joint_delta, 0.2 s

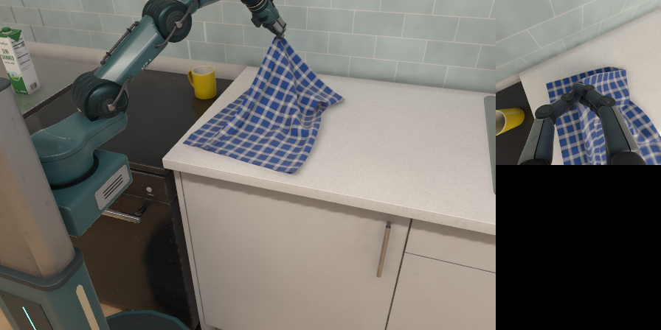R joints 8 21 49 37 4 56 84, 700 -283 264, 57 -25 -78, -41 -91 0, 0, tips 0 -3 121, 10 -1 122, -10 6 121. Torso joints 694. Camera -503 -665 699, 75 31 -58, 36 -93 -4

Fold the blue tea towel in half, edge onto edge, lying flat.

R500500500500500500500500t500524483i500480487m500483491
